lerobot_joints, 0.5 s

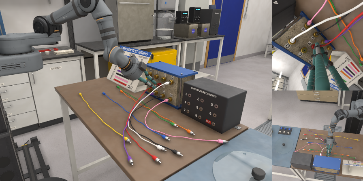R joints -1 58 61 105 98 50 -86, 638 -303 108, 77 -1 -64, -64 0 -77, 16. Torso joints 928. Base. Camera 2 -1072 473, 53 77 -37, 82 -57 0
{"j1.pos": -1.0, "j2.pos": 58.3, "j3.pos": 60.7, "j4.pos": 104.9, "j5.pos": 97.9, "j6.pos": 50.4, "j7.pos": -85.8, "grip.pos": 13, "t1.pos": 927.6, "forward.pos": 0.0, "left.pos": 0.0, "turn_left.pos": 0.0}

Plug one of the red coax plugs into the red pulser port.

{"j1.pos": -0.8, "j2.pos": 55.2, "j3.pos": 61.0, "j4.pos": 102.1, "j5.pos": 99.3, "j6.pos": 48.0, "j7.pos": -81.9, "grip.pos": 0, "t1.pos": 927.6, "forward.pos": 0.0, "left.pos": 0.0, "turn_left.pos": 0.0}
